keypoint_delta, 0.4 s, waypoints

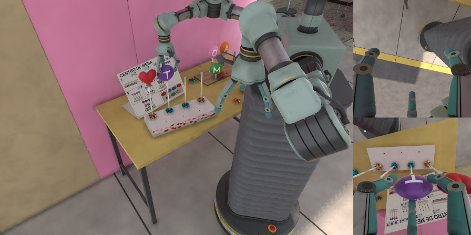R -80 638 1110, -1 100 -6, -99 0 13, 72, tips 0 -44 147, 38 22 146, -38 22 146. L 179 444 560, 0 100 0, 19 0 98, 142, tips 0 82 147, 71 -41 147, -71 -41 147. Base. Camera 988, -3 66 75, 100 4 0

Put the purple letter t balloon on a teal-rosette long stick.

R500456501504499499495500500t500500500i500500500m500500500 L500500500500500500500500500 B500500500
